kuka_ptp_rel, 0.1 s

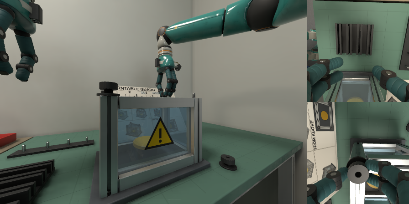R joints 128 60 -87 74 -69 96 28, 578 -197 213, 0 1 -100, -97 -23 0, 23, tips 0 -21 146, 12 19 146, -12 19 146. L joints 135 72 -86 105 -61 95 70, 448 172 236, 0 0 -100, 99 13 0, 43, tips 0 31 145, 12 -30 146, -12 -30 146. Torso joints 421. Base. Head -17 0. Camera 188 -27 175, 96 -30 0, -30 -96 0

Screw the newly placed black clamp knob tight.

R: PTP_REL {A1 0.48, A2 -0.35, A3 -0.85, A4 -0.49, A5 0.44, A6 0.12, A7 10.14}
R: GRIP(8.3)
L: GRIP(43.6)
